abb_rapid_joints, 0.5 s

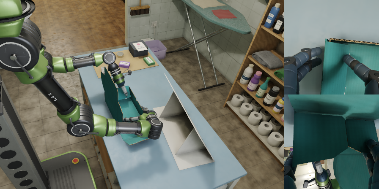R joints 11 14 60 71 -75 149, 505 -101 66, -34 80 -49, -93 -38 1, 126, tips 0 -75 146, 12 75 146, -12 71 148. L joints -8 0 93 38 -75 88, 527 98 61, 29 2 -96, 0 -100 -2, 41, tips 0 31 145, 12 -27 146, -12 -27 146. Torso joints 745. Base. Camera 142 -864 1025, 34 64 -69, 91 -42 6
T_ROB_R: MoveAbsJ [11.3,13.6,59.7,70.6,-74.5,148.5], vmax, fine, tool0;
T_ROB_R: g_MoveTo 126.1;
T_ROB_R: Set_thumb [0.0,-74.6,145.8];
T_ROB_R: Set_index [11.5,74.9,146.1];
T_ROB_R: Set_middle [-11.5,71.0,148.2];
T_ROB_L: MoveAbsJ [-8.4,0.4,93.3,37.6,-74.6,88.3], vmax, fine, tool0;
T_ROB_L: g_MoveTo 41.2;
T_ROB_L: Set_thumb [0.0,31.3,145.1];
T_ROB_L: Set_index [11.5,-27.1,145.7];
T_ROB_L: Set_middle [-11.5,-26.9,145.7];
Set_torso [744.7];
Set_base [0.0,0.0,0.0];

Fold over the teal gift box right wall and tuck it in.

T_ROB_R: MoveAbsJ [11.7,13.7,58.2,72.6,-75.0,145.4], vmax, fine, tool0;
T_ROB_R: g_MoveTo 115.6;
T_ROB_R: Set_thumb [0.0,-72.3,146.7];
T_ROB_R: Set_index [11.5,28.5,153.3];
T_ROB_R: Set_middle [-11.5,108.9,122.5];
T_ROB_L: MoveAbsJ [-8.3,0.5,93.1,37.6,-74.6,88.2], vmax, fine, tool0;
T_ROB_L: g_MoveTo 23.2;
T_ROB_L: Set_thumb [0.0,26.3,144.3];
T_ROB_L: Set_index [11.5,-25.1,145.7];
T_ROB_L: Set_middle [-11.5,-24.9,145.7];
Set_base [-0.1,0.0,0.0];
